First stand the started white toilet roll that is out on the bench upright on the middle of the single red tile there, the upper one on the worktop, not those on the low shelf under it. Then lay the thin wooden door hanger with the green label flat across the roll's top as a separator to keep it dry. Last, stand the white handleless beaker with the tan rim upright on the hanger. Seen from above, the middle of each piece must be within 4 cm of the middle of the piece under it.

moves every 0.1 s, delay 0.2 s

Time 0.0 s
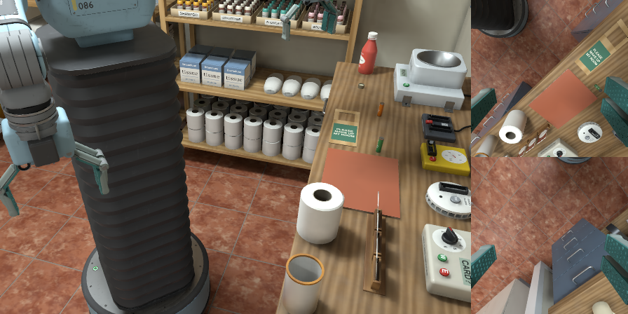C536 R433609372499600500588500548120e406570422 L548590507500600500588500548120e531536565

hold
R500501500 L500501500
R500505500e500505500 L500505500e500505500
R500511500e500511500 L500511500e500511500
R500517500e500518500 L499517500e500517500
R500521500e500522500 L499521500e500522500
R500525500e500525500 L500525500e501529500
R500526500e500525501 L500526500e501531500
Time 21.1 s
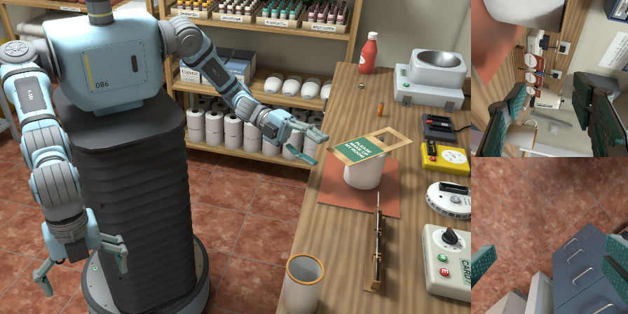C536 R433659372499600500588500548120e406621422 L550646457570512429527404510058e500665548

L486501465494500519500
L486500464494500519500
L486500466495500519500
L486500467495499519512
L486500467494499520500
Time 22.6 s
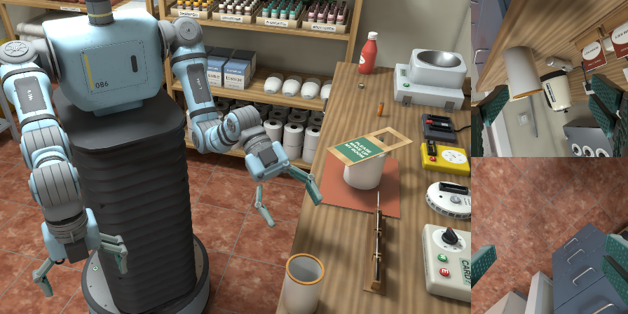C536 R433659372499600500588500548120e406621422 L531646401542547423591479537105e485654487

L492499479496499511500
L495499489498500506500
hold
hold
hold
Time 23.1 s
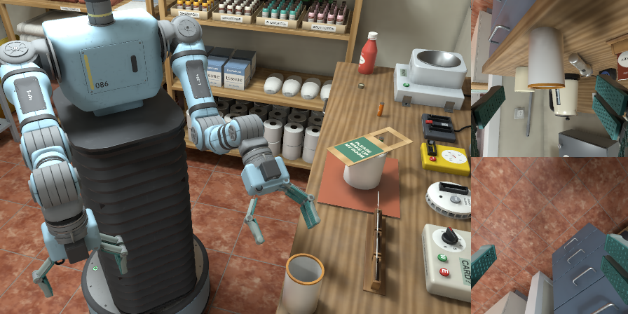C536 R433659372499600500588500548120e406621422 L527646390534550420592499538105e485648482

hold
hold
L505508486
L510517471
L514523463
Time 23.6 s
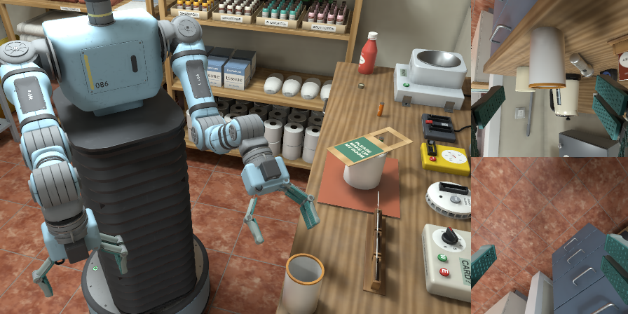C536 R433659372500600500588500548120e406620422 L528647388533550420592500538105e486647481

L514523463
L512518470
L508513477499500500460
L505507486499500500460
L502503495500500500460
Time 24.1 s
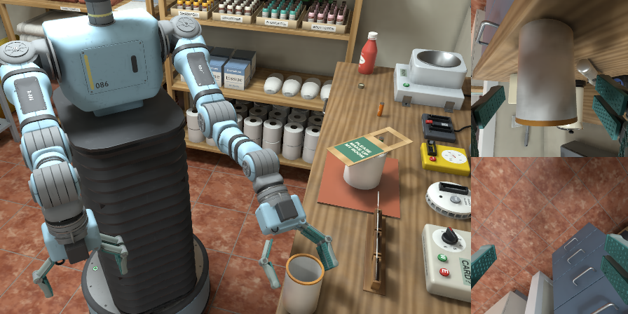C536 R433659372500600500588500548120e406621422 L535657371533550420592500538105e492628472

L500500500500500500466
hold
hold
hold
L500494500500500500494
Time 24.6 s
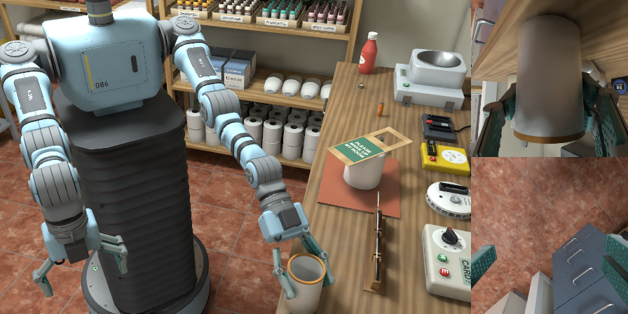C536 R433659372499600500588500548120e406620422 L536658370533550420592500538065e493623471

L499486500
L499480501
L499479501
L500483500
L500492500
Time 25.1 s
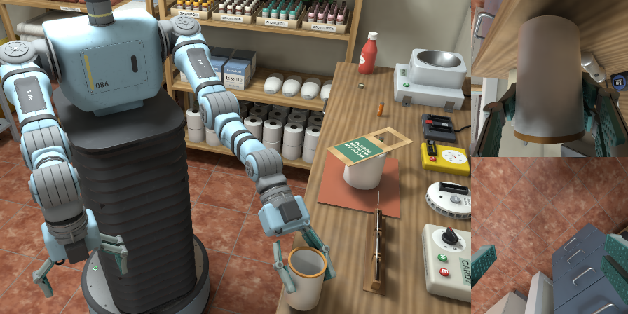C536 R433659372499600500588500548120e406620422 L535652370533550420592500538065e492625471

hold
hold
L501498502
L507493511500501500500
L514487522500504500500
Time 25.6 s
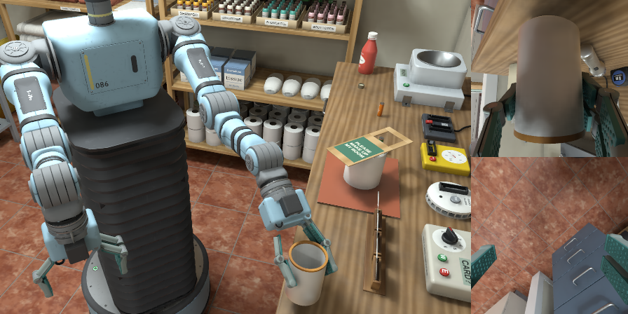C536 R433659372499600500588500548120e406620422 L536650370533550420592500538065e493625471

L522483533500506500500
L527480540500507500500
L530478543499508500500
L529477543500509500500
L528477544500509500500
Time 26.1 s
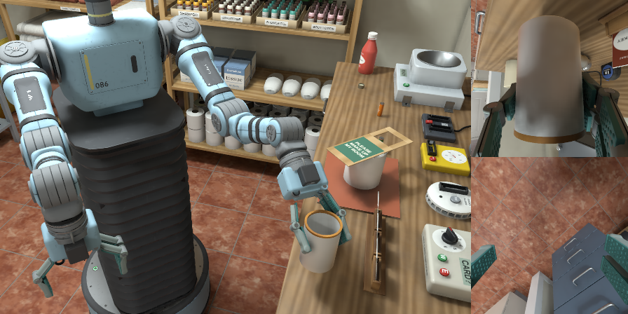C536 R433659372499600500588500548120e406620422 L546641387525549417596500529065e503636482

L526479545500508500500
L528481546500508500500
L529483545500508500500
L529484546500508500500
L528485548500508500500
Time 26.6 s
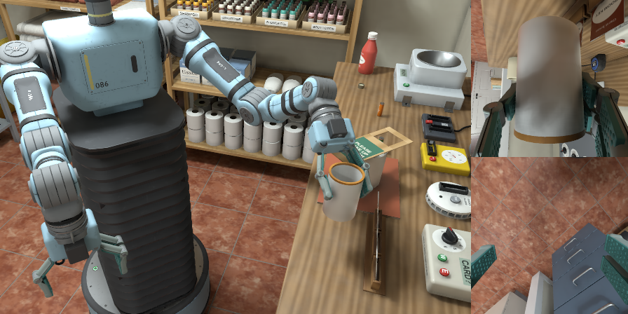C536 R433659372500600500588500548120e406620422 L560630411513549414599500515065e520634499

L527488550501508500500
L527490550501508500500
L527492550500508500500
L527493551500507500500
L526493552500507500500
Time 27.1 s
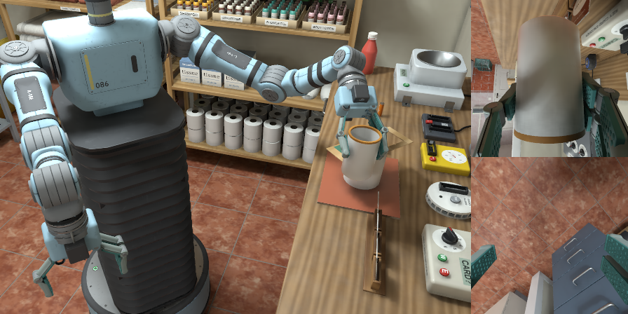C536 R433659372500600500588500548120e406620422 L573625436500549413600500500065e532626518

L526493550501507500500
L523497545501506500500
L520503539501505500500
L511512525
L503519511501501499500
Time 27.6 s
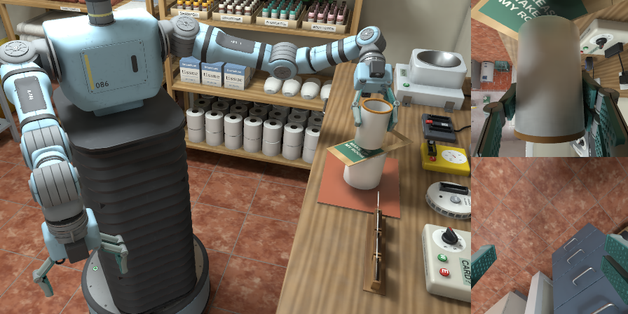C536 R433659372500600500588500548120e406621422 L586623461489549413599500488065e537614527

L500515503
L500507500500500500540
L500502499
hold
hold
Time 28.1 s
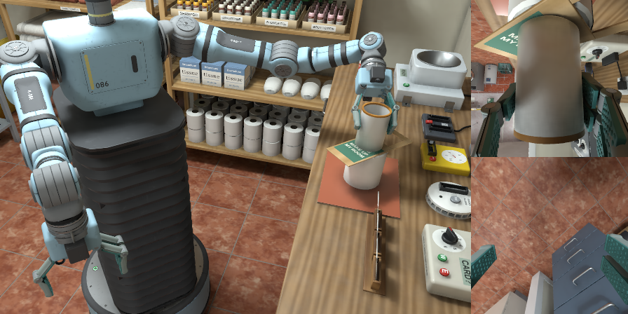C536 R433659372499600500588500548120e406620422 L587629464489549414599500487082e537616529

hold
hold
L500500500
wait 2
L502494511
L504487523500500500515
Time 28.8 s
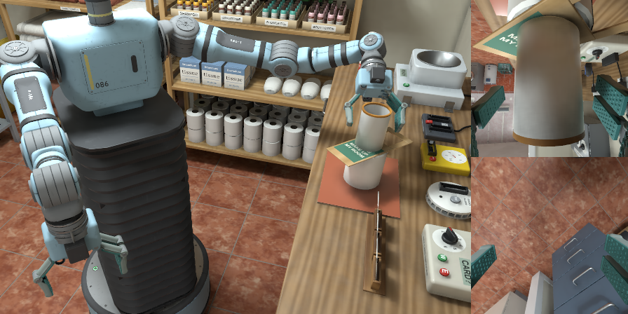C536 R433659372499600500588500548120e406620422 L587629463489549414599500487105e537615529

L503478532
L501471536
L498464531
L496462524
L495466516
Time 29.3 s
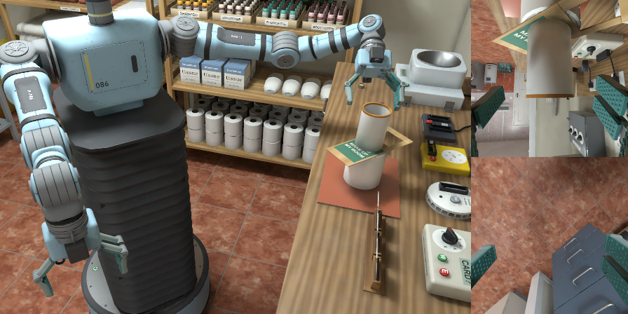C536 R433659372499600500588500548120e406620422 L588617479490549414599499488115e538609537

L496474510
L498485505
hold
hold
hold
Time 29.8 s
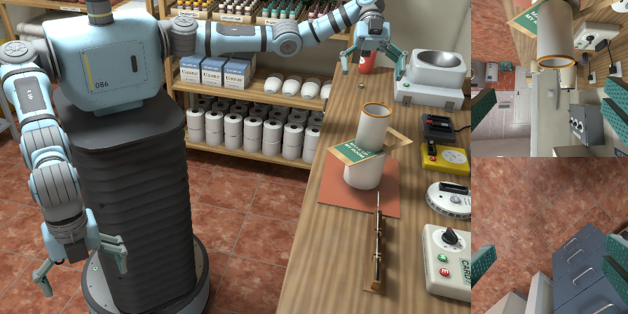C536 R433659372499600500588500548120e406620422 L586606484489550414599500488120e539603538

hold
hold
hold
hold
hold
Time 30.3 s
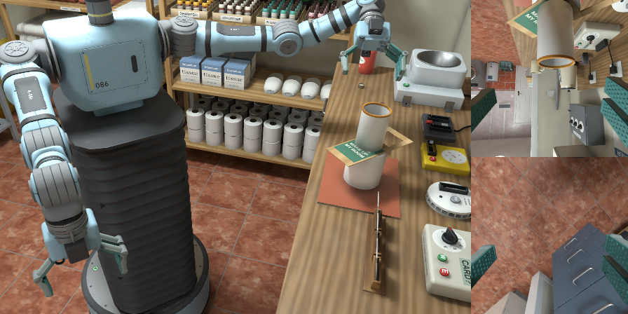C536 R433659372499600500588500548120e406620422 L586606484489549414599500487120e539603538

hold
hold
hold
hold
hold
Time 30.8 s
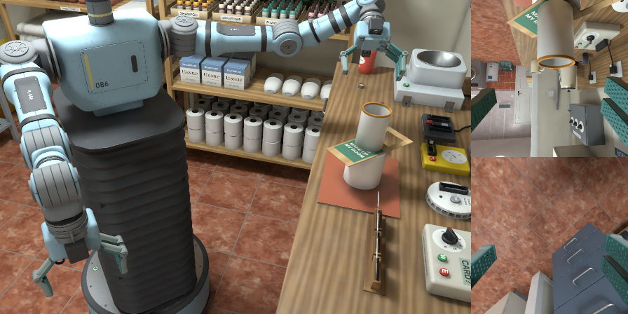C536 R433659372499600500588500548120e406620422 L586606484489549414599500487120e539603538

done
